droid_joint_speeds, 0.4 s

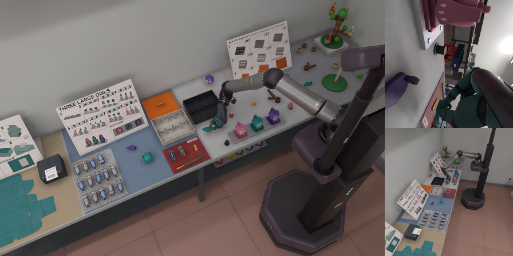R joints -31 75 -8 58 -113 -85 -24, 477 432 60, 1 82 -57, -100 0 0, 0, tips 15 37 124, 16 59 125, 7 44 67, -10 41 59, -21 40 54. Torso joints 680. Base. Camera -463 922 1526, 54 -21 -81, -43 -90 -5

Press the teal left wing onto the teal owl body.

[-0.02, -0.14, -0.03, 0.10, -0.02, -0.01, 0.05, 1.00, -0.001, -0.002, 0.002, 0.000, 0.000, 0.000, 0.000, 0.000, 0.000, 0.000, 0.000, 0.000, 0.000, 0.000, 0.000, 0.000, 0.000, 0.000, 0.000]
